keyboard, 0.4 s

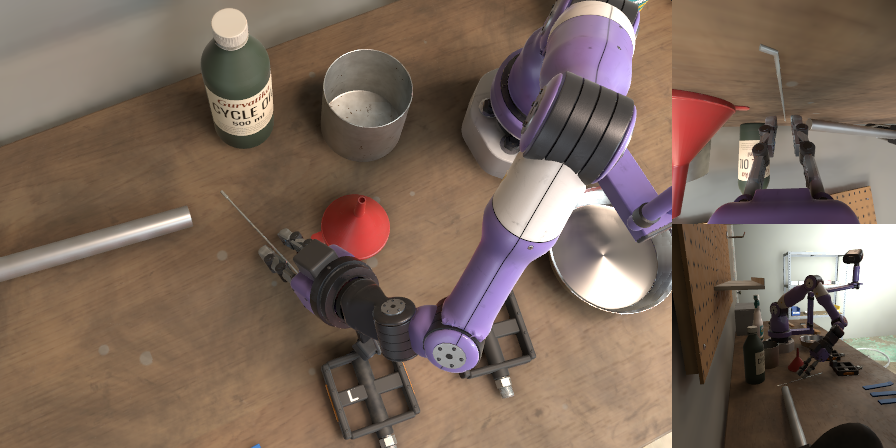R -23 716 225, -52 65 55, -73 0 -69, 17. Camera 739, 5 94 33, 100 -5 0

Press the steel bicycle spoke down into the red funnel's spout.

> d2 f3 s1
